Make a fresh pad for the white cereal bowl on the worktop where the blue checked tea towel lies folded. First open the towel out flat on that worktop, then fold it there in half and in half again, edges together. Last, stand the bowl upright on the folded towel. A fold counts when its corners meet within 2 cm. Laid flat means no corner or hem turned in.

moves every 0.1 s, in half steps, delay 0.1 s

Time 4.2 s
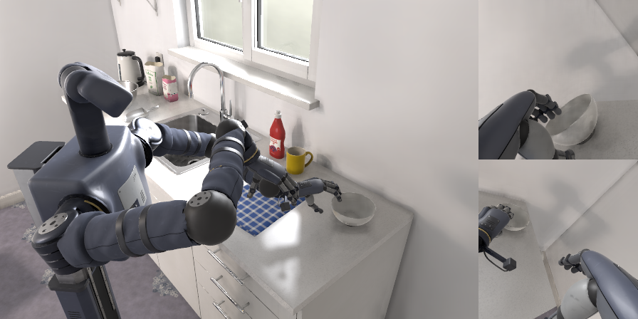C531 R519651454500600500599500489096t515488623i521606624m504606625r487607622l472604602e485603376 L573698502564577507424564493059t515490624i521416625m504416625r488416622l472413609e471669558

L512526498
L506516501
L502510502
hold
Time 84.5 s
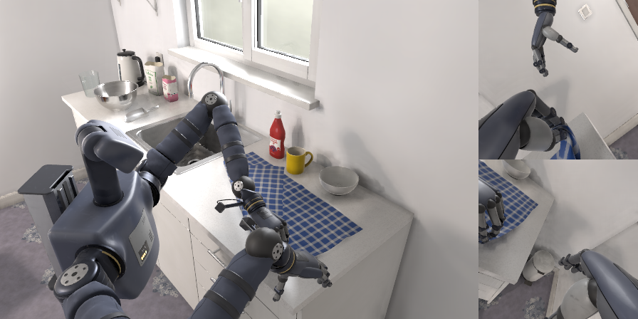C531 R531677399500600500588500548096t515488623i521606624m504606625r487607622l472604602e460653329 L521696444525588460454547575000t514459625i522451625m504451626r488453622l473451609e477621544

hold
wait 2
L498506498
L493512497e508510499
L491518491e514516498
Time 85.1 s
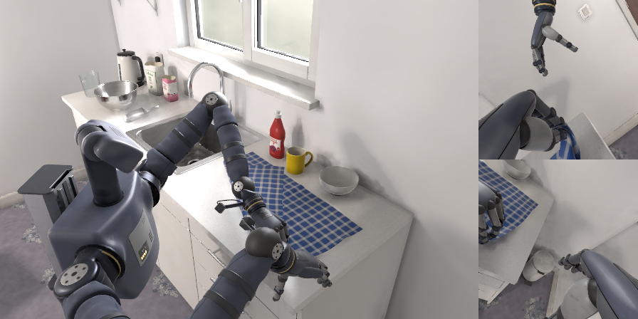C531 R531677399500600500588500548096t515488623i521606624m504606625r487607622l472604602e460653329 L521697443525588460454547575000t514459625i522451625m504451626r488453622l473451609e477622544

L488522488e519516491
L486526484e520514485
R500500500 L484526484e521520489
L486522486e517522493
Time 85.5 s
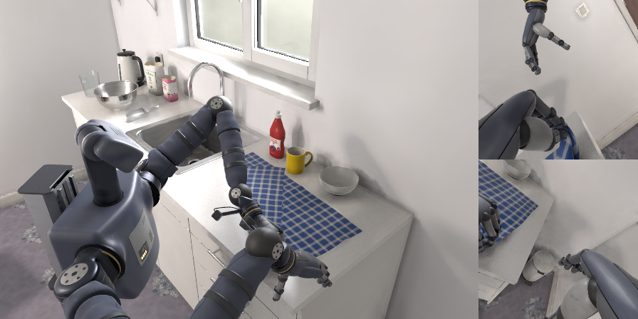C531 R531677399500600500588500548096t515488623i521606624m504606625r487607622l472604602e460653329 L518702440525588460454547575000t514459625i522451625m504451626r488453622l473451609e481625542

L488516490e515518494
L491512493e510512497
L495508497e508508497
Le504504497
